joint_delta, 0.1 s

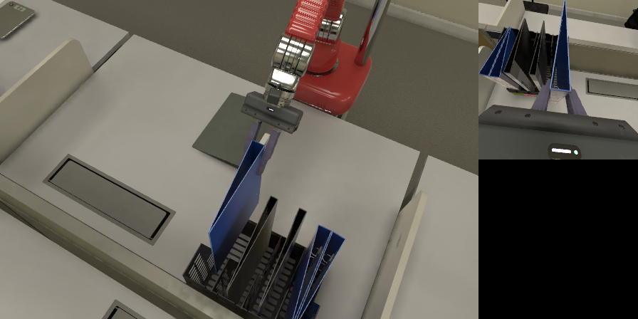R joints -8 17 84 -8 42 12, 741 78 391, 62 0 -78, 0 -100 0, 33. Camera 1155 269 1171, -45 -25 -86, -48 88 0

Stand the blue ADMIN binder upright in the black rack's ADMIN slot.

R506562432507495491467
